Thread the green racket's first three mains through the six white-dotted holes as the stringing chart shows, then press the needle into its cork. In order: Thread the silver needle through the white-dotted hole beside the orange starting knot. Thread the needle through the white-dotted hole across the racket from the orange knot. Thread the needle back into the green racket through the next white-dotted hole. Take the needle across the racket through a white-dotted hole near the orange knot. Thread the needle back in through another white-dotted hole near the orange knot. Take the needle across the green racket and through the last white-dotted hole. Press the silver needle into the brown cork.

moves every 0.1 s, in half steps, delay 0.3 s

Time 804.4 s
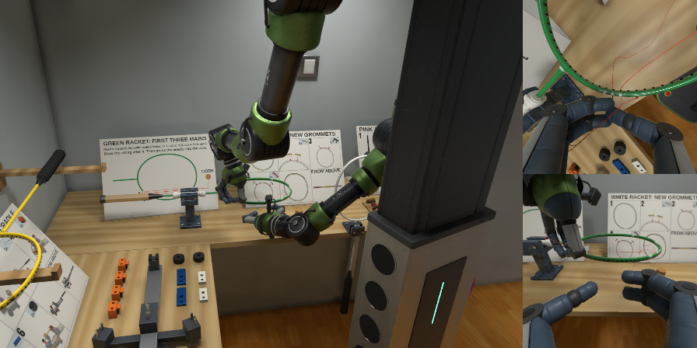C524 R505658530482524595597490521029t500477630i512522631m488522631e591581492 L477662551484598513581521445000t500504629i512497631m488496630e504577477

hold
hold
hold
hold
L502498499t500496497i500504497m500504498
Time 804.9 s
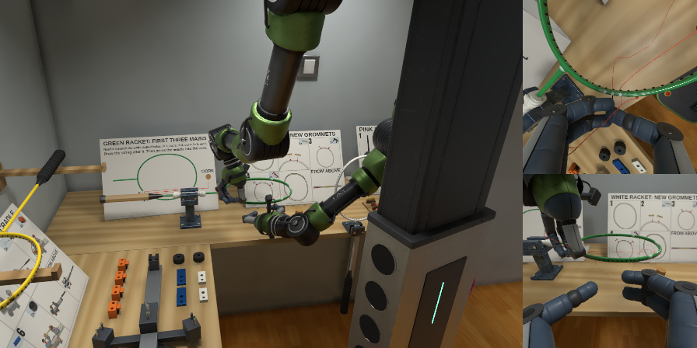C524 R504658530482524595597490521029t500477630i512522631m488522631e591581492 L477662551484598513581521445000t500504628i512497631m488496630e504577477

Lt500502499i500499498m500499499
L502500499t500507501i500493499m500494500
Lt500508502i500492500m500492501
Lm500494501
Lt500503500
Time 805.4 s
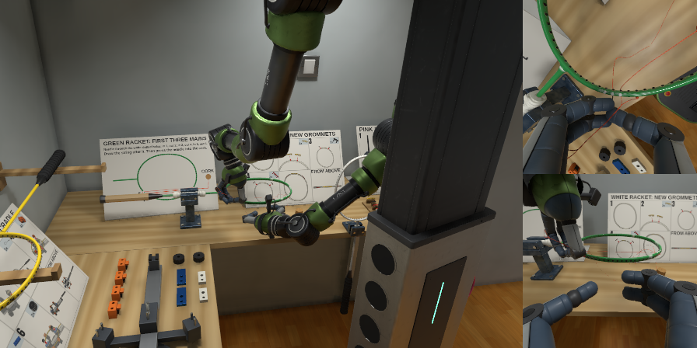C524 R504658530482524595597490521029t500477630i512522631m488522631e591581492 L477662551484598513581521445000t500505628i512496631m488496630e504577477

hold
Lt500501500
hold
hold
L501498498502500499500
